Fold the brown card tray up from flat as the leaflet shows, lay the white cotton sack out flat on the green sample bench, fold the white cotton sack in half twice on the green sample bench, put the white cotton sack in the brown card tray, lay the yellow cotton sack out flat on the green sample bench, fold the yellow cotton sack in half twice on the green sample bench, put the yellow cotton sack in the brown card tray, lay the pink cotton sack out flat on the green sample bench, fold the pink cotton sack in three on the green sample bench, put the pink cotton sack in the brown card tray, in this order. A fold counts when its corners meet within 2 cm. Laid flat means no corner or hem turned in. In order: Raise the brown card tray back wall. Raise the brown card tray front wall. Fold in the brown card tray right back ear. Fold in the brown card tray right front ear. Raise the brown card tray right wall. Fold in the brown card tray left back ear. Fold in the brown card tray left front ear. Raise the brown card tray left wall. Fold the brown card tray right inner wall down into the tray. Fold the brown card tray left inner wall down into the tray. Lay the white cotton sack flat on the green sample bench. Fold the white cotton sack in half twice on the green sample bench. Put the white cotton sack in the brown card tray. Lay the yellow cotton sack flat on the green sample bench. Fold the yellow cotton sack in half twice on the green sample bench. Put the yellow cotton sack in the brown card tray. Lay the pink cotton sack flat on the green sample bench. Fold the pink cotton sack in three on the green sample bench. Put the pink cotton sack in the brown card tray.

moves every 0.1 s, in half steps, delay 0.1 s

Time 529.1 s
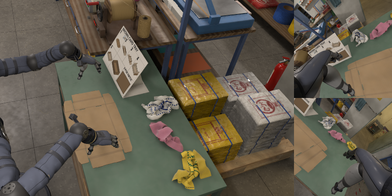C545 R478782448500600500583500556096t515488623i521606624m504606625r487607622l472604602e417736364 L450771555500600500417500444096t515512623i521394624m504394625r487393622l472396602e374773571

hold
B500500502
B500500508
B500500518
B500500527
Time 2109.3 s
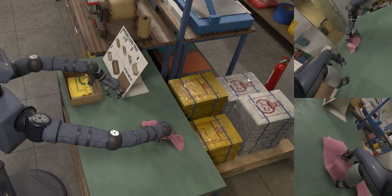C545 R555850524504600505506495600068t515505625i524588625m506589625r490540566l479539559e490783458 L484819564517598497403518519035t515478624i524428626m506428625r490460566l478461560e374776573

hold
hold
Rt500504500i500496500m500495500
R501512497494500501500i500495500
Ri500495500
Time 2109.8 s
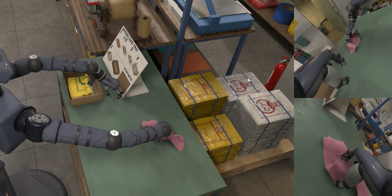C545 R555850523504600505506495600067t515506625i524587625m506588625r490540566l479539559e490783459 L484819564517598497403518519035t515478624i524428626m506428625r490460566l478461560e374777573

R501510497494500501500t500504500i500495500m500495501
R500510496t500504500i500494500m500495501
Rt500504500
Rt500504500i500495500m500495501
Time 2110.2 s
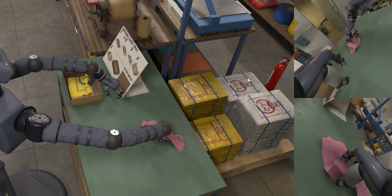C545 R555850524504600504506496600057t515511625i524582625m506584625r490540566l479539559e490782459 L484819564517598497403517519035t515478624i524428626m506428625r490460566l478461560e374776573

R500512496t500504500i500495500
Rt500504500i500495500m500495501
Rt500504500i500495500m500496501
Rt500504500i500495500m500496500
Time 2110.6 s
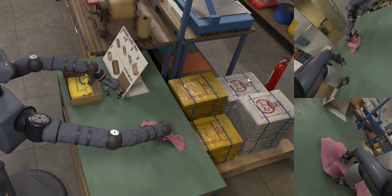C545 R555850524505600504506496600048t515516625i524578625m506579625r490540566l479539559e490782459 L484819564517598497403518519035t515478624i524428626m506428625r490460566l478461560e374776573

Rt500504500i500495500m500496500
Rt500504500i500495500m500496501
Rt500504500i500495500m500496501
Rt500504500i500495500m500496501
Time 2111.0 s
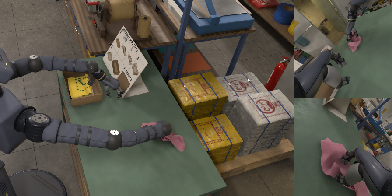C545 R555850524504600504506496600040t515520625i524574625m506575625r490540566l479539559e490782459 L484819564517598497403518519035t515478624i524428626m506428625r490460566l478461560e374776573

R500512496t500504500i500495500m500496501
Rt499505500i500495500m500496501
Rt499505500i500495500m500496500
R501510493t500505500i500495500m500495500
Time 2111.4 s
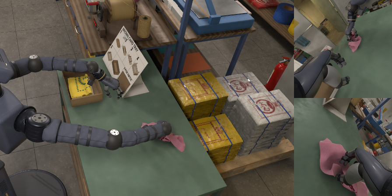C545 R555850524504600504506496600030t515525625i524569625m506571625r490540566l479539559e490782459 L484819564517598497403517519035t515478624i524428626m506428625r490460566l478461560e374776573

Rt500505500i500495500
Rt500506500i500495500m500496501
R501512497t500506500i500495500m500496501
Rt500507499i500494500m500496500
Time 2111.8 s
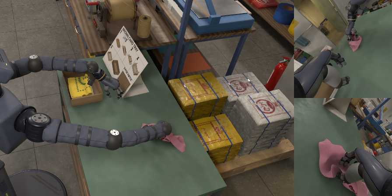C545 R555850524504600503506496600022t515529625i524565626m506567625r490540566l479539559e490782459 L484819564517598497403517519035t515478624i524428626m506428625r490460566l478461560e374776573

R500512496t500507499i500494500m500495500
Rt500508499i500494500m500495500
Ri500493499m500495500
R500510496t499506499i500493499m500495500
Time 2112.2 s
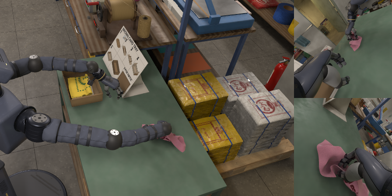C545 R555850524504600503506496600010t516535625i524558626m506562625r490540566l479539559e490782459 L484819564517598497403518519035t515478624i524428626m506428625r490460566l478461560e374776573

Rt499506499i500493499m500495500
Rt500505500i499499500m500495500
Rt500503499i499499499m500499499
Rt500509498i499495499m500496499r500500499
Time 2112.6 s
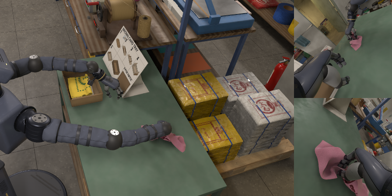C545 R554850524504600503506497600006t515535626i524555626m506559626r490540566l479539559e490782459 L484819564517598497403517519035t515478624i524428626m506428625r490460566l478461560e374776573

Rt501513496i499492498m500494498r500500497l500500498
Rt501515495i498491497m500493497l501500497
Rr500500497
Rt501520492i497490496m499491496r500500497l501501497
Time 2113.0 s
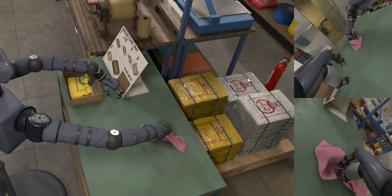C545 R554850524504600503506497600003t515538625i524552626m506558625r490540563l479539557e490782459 L484819564517598497403517519035t515478624i524428626m506428625r490460566l478461560e374776573

Rt502525490i497488495m499489495r500500497
R500506496r500500497l500500498
R498500496r500500497l500500498
R490482494l500500498
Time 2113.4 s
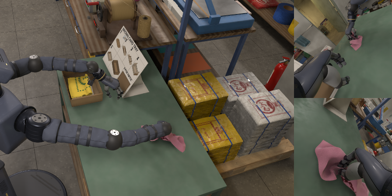C545 R554850523504600502506497600001t516539625i525553626m506557625r490540560l479540554e490782458 L484819564517598497403517519035t515478624i524428626m506428625r490460566l478461560e374776573

R482458491r500501498l500501498
R474438489r500501498
R469430489t502524490l500501499
R468428490r500501499l500501499
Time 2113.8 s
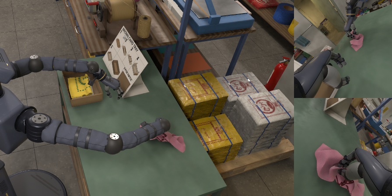C545 R550840521504600502506498600001t516539625i525553626m506556624r490541557l479540552e490777450 L485819564517598497403517519035t515478624i524428626m506428625r490460566l478461560e374776573

R468428490
R475438490r499501499l500501499
R480454492r499501499
R487472496r499502499
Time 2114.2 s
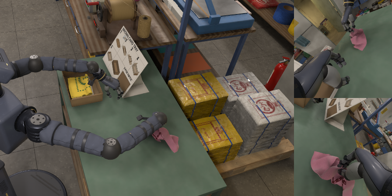C545 R544826519504600502506498600001t516539625i525553626m506556624r490542556l478542551e488772439 L485819564517598497403517519035t515478624i524428626m506428625r490460566l478461560e374776573

hold
Rr500501500
hold
hold
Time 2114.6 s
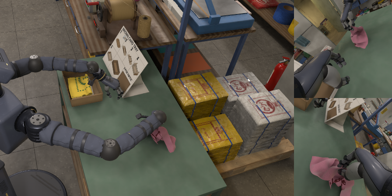C545 R543824519504600502506498600001t516539625i525553626m506556624r490543556l478542551e488771438 L485819564517598497403517519035t515478624i524428626m506428625r490460566l478461560e374776573

R498498501
R496494500500502500500 L496500500500502500500
R484480495500506500500 L481500503499504498500
R469462489499512503500 L464500505498508496500
R451440482497518504500 L443498507497512495500
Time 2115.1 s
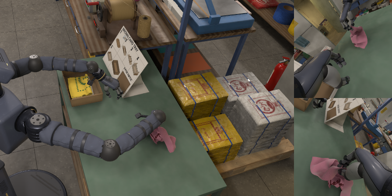C545 R542822519504600502508498600001t516539625i525553626m506556624r490543556l478542551e487770436 L483819564517598496404518520035t515478624i524428626m506428625r490460566l478461560e372777575

R437426478497522504500 L427498506496516493500e431514558
R431420475497524504500 L420498507498518492500e423516555
R431424475498524505500 L423500508498518492500e423522546
R425434476498526505500 L430500504495518491500e429526536
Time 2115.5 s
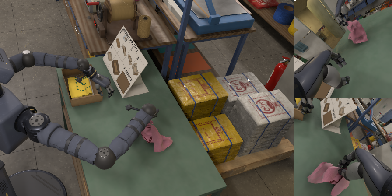C545 R529807514502600500523500597001t515539625i525553626m506556624r490543556l478542551e483769424 L469819566522597493407523530035t515478624i524428626m506428625r490460566l478461560e358780587

R418446475497528504500 L434502502494518492500
R411452471498530501500 L436500501494518492500
R407456471500530500500e477510464 L438500502494518492500
R405458472500530500500e483512475 L440500501494518492500
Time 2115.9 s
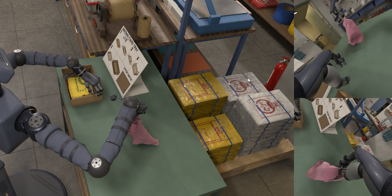C545 R512795508500600499543501590001t515539625i525553626m506556624r490543556l478542551e477769414 L455819566527595487414530541035t515478624i524428626m506428625r490460566l478461560e343786593

R410460474499528503500e489508488 L444502500495518494500
R429468480499524503500e496502497 L455500500497516495500
R452478486498516501500 L467500501498510496500
R476490492499508503500
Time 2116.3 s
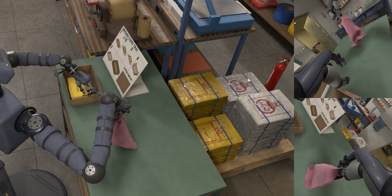C545 R493786503501600500561500579000t515539625i525553626m506556624r490543556l478542551e474771410 L443819566530593480422536551035t515478624i524428626m506428625r490460566l478461560e333792596

R493496499499502503500 L497502499498502501500
hold
L500500500
hold
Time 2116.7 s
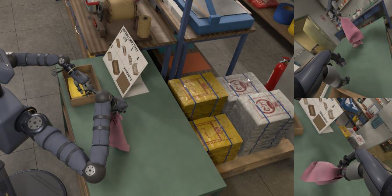C545 R490785502500600499564501577000t515539625i525553626m506556624r490543556l478542551e474771411 L441819566530593479423537552035t515478624i524428626m506428625r490460566l478461560e331793596

R497500499
R497500499
R498500501 L498500501
hold
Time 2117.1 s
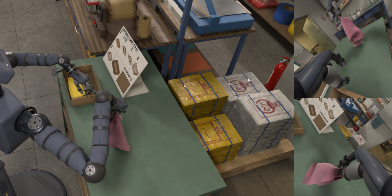C545 R490785502500600499563501577000t515539625i525553626m506556624r490543556l478542551e474771410 L441819566530593479423537552035t515478624i524428626m506428625r490460566l478461560e331793596

hold
hold
hold
R498498501 L498500501
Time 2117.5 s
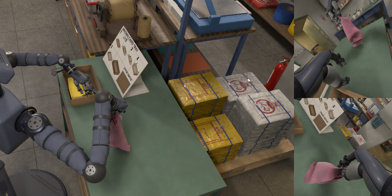C545 R490785502500600499563501577000t515539625i525553626m506556624r490543556l478542551e475771411 L441819566530593479423537552035t515478624i524428626m506428625r490460566l478461560e331793596

R498498505 L497500504 B500500498
B500500497
R499500503500498500500 B500500495
R499500503 L496500502500498500500 B500500493
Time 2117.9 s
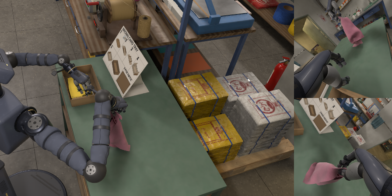C545 R490785502500600499564501577000t515539625i525553626m506556624r490543556l478542551e475771411 L441819567530593478423537552035t515478624i524428626m506428625r490460566l478461560e331793596

R498500505 L494498505 B500500492
R497500511500498500500 L492500506500498500500 B500500491
R497500515500496500500 L490500507500496500500 B500500490
R497500517500496500500 L489500510 B500500488
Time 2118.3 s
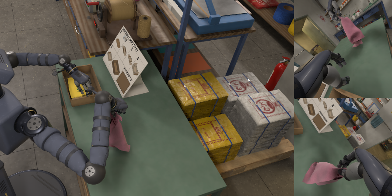C545 R490785500500600499564501577000t515539625i525553626m506556624r490543556l478542551e474770409 L442819565530593478424537553035t515478624i524428626m506428625r490460566l478461560e332793597

R496500518500496500500 L487500514500496500500e482492505 B500500487
R495498521500496500500 L485500514500496500500 B500500486
R494498523500496500500 L483498515500496500500 B500500485
R495500525500496500500 L481500516500494500500 B500500484
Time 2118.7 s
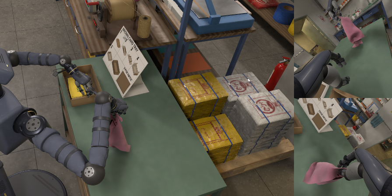C545 R490785499500600499565501576000t515539625i525553626m506556624r490543556l478542551e474768407 L442819565530593478424537553035t515478624i524428626m506428625r490460566l478461560e333792598

R494500528500494500500 L482500518500494500500 B500500483
R493500530500494500500 L480500519500494500500 B500500482
R494500532500494500500 L479498520500494500500 B500500481
R492500533502492499500 L477500521500494500500 B500500480
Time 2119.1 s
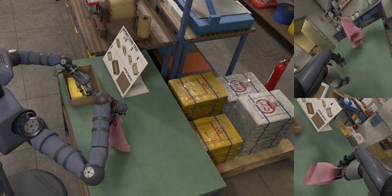C545 R490785498499600499566502575000t515539625i525553626m506556624r490543556l478542551e474767406 L443819564530593478425537554035t515478624i524428626m506428625r490460566l478461560e335792601

R493498535502492499500 L475500522500492500500 B500500479
R494498537500492500500 L474500524500492500500 B500500479
R493500539500492500500 L474500524500492500500 B500500478
R491500540500492500500e515484530 L474500524500492500500 B500500477
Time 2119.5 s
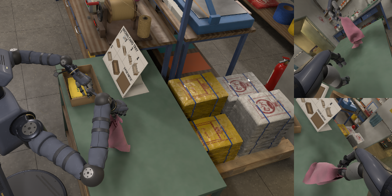C545 R491785497500600499566501575000t515539625i525553626m506556624r490543556l478542551e473766404 L444819563530593478425537555035t515478624i524428626m506428625r490460566l478461560e336792603

R491500540500492500500e516484528 L473500527500492500500 B500500477
R491498540502492499500 L472500528500492500500e462490508 B500500477
R490500543500492500500 L470500529500492500500 B500500476
R491500545500490500500 L472498528500490500500 B500500475
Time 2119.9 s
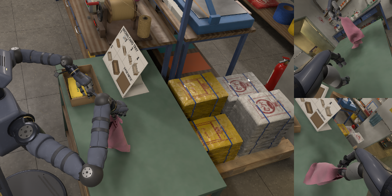C545 R491785496500600499567501575000t515539625i525553626m506556624r490543556l478542551e472763402 L444819563530593477425537555035t515478624i524428626m506428625r490460566l478461560e337791606

R491500545500490500500 L472500528500490500500 B500500475
R491498545500490500500 L470500529500492500500 B500500476
R490498546502490499500 L468500530500492500500 B500500476
R491500547502490499500 L469500532500490500500 B500500475
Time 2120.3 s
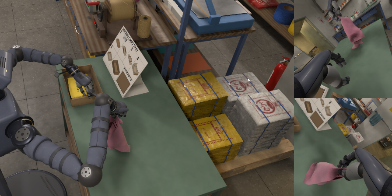C545 R491785496499600499567501575000t515539625i525553626m506556624r490543556l478542551e472761401 L445819562530593477426537556035t515478624i524428626m506428625r490460566l478461560e338790608

R491500547500492500500 L470500529500490500500 B500500475
R491500545500492500500 L470500529500490500500 B500500475
R491500545500490500500 L468500530500490500500 B500500476
R492500547500490500500 L468500530500490500500 B500500476
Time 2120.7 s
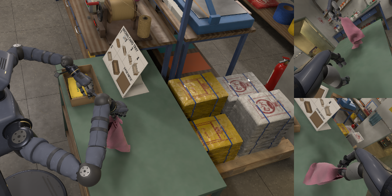C545 R491785496499600499567501574000t515539625i525553626m506556624r490543556l478542551e470759400 L445819562530593477426538556035t515478624i524428626m506428625r490460566l478461560e338789610

R491500547500490500500 L471500531500492500500e457486504 B500500477
R491500545502490499500 L471500531500492500500 B500500477
R493500544502492499500 L470500529498490501500 B500500478
R492498542500492500500 L471500526499492503500 B500500478
